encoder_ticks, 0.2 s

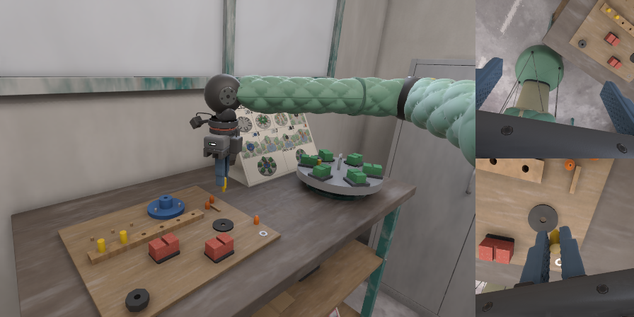R joints 86 82 -85 125 89 -91 37, 579 -467 126, 0 0 -100, 11 -99 0, 13. L joints 118 25 -80 98 -61 107 -100, 638 -24 532, 0 0 -100, 0 -100 0, 110. Torso joints 639. Camera 272 71 401, 42 -85 -33, -89 -45 4
3021,2987,1081,3472,3065,1018,2464,13,3394,2336,1140,3168,1359,3261,909,110,639

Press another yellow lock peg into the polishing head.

3014,3066,1096,3482,3076,1016,2396,7,3394,2336,1140,3168,1359,3261,909,110,639
